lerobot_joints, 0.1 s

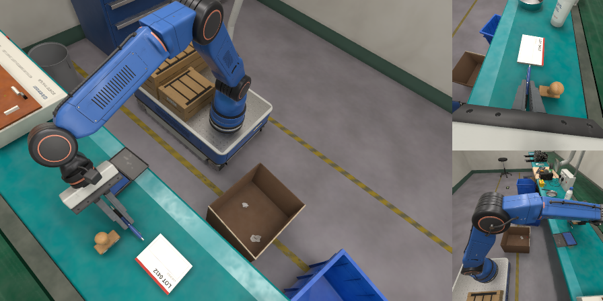R joints 84 28 76 38 76 -94, 510 -859 39, 60 0 -80, 0 -100 0, 9. Camera 768 -865 750, -25 45 -86, 75 65 12
{"j1.pos": 84.5, "j2.pos": 27.7, "j3.pos": 76.2, "j4.pos": 37.8, "j5.pos": 75.7, "j6.pos": -94.1, "grip.pos": 7}

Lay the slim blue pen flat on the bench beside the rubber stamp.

{"j1.pos": 84.5, "j2.pos": 27.7, "j3.pos": 76.7, "j4.pos": 37.8, "j5.pos": 75.2, "j6.pos": -94.2, "grip.pos": 5}
